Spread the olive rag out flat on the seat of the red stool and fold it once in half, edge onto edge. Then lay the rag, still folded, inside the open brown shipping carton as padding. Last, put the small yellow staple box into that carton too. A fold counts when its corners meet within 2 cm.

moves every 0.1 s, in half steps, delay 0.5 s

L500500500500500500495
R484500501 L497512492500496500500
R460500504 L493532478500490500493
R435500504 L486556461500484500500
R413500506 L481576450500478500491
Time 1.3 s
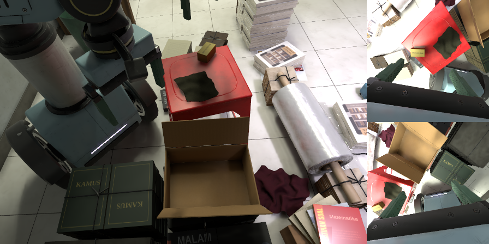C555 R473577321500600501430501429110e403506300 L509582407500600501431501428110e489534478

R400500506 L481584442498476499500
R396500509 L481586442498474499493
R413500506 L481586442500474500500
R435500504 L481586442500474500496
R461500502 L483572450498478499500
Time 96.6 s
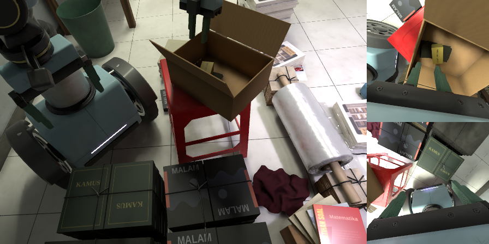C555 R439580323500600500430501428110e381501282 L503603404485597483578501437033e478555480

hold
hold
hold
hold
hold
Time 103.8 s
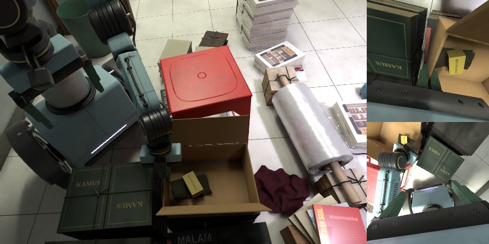C555 R439580323500600500430500428110e381501282 L472663312498595468600503501004e447576390

hold
hold
hold
hold
L501500498500500500530
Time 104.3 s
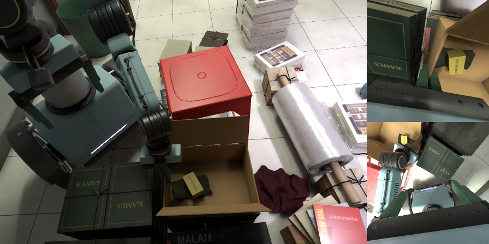C555 R439580323500600500430500428110e381501282 L472664312498595468600503501004e447575389

hold
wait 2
L500492504500500500503
L501470512
L501450519500500500504
L501436523
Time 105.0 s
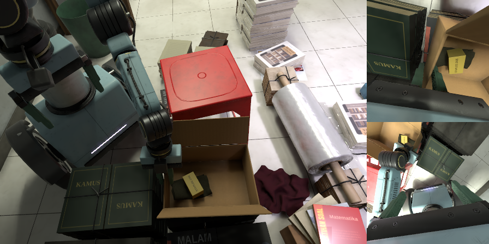C555 R439580323500600500430500428110e381501282 L472663311498595468600503501033e447575389

L504426527500500500519
L507416531
L509418530502500501515e508514536
L510434523
L508454515
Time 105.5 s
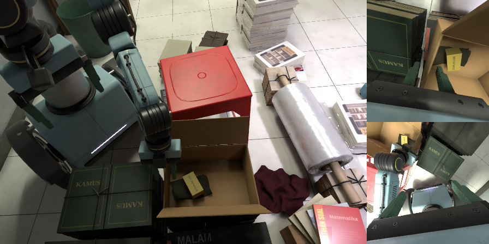C555 R439580323500600500430500428110e381501282 L473656314498595468600502501041e445582399

L503478508
hold
hold
hold
hold
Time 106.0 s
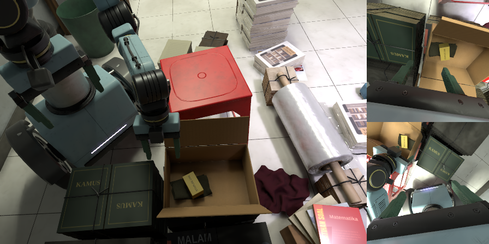C555 R439580323500600500430500428110e381501282 L475636321498595468600502501070e446586407

hold
hold
hold
hold
hold
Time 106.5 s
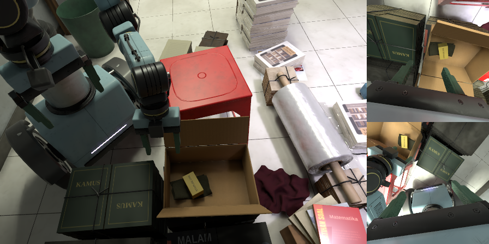C555 R439580323500600500430500429110e381501282 L475634322498595468600503501070e446586408

hold
hold
hold
hold
hold
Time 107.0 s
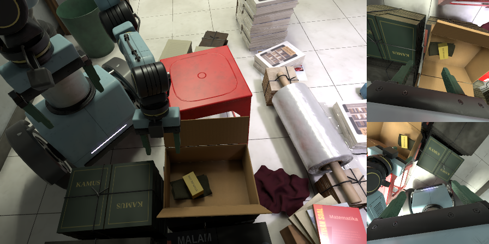C555 R439580323500600500430500428110e381501282 L475634322498595468600503501070e446586407

done
